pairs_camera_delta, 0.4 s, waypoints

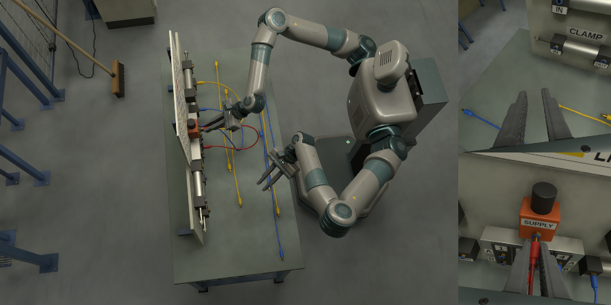R -94 -107 1760, -74 33 59, -12 -92 37, 14. L 138 134 1685, -55 67 50, -62 -73 29, 24. Base. Camera 2715, -4 -38 -93

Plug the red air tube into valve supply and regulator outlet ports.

R: position x=-5 y=+0 z=+0 rotation rx=+0.0 ry=-0.1 rz=+0.0 grip=-14 | L: position x=+0 y=+0 z=+0 | base forward=+0 left=+0 turn_left=+0.0
